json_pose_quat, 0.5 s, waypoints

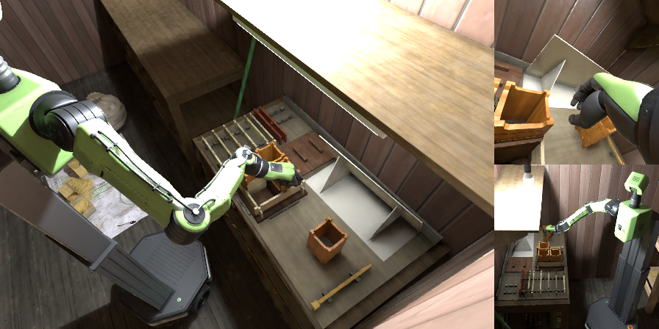R 400 -580 197, 14 -28 -95, 48 -82 31, 18, tips 14 30 124, 24 63 126, 6 63 125, -10 40 66. Base. Camera -125 -784 1054, 49 35 -80, 50 -86 -8
{"arm": {"position": [0.400, -0.580, 0.197], "rotation": [0.157, 0.953, 0.259, 0.030], "gripper": 0.018, "thumb": [0.014, 0.030, 0.124], "index": [0.024, 0.063, 0.126], "middle": [0.006, 0.063, 0.125], "ring": [-0.010, 0.040, 0.066]}, "base": [0.000, 0.000, 0.000]}

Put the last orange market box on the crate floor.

{"arm": {"position": [0.358, -0.671, 0.191], "rotation": [0.159, 0.987, -0.026, -0.021], "thumb": [0.015, 0.030, 0.124], "index": [0.023, 0.063, 0.126], "middle": [0.007, 0.063, 0.125]}}
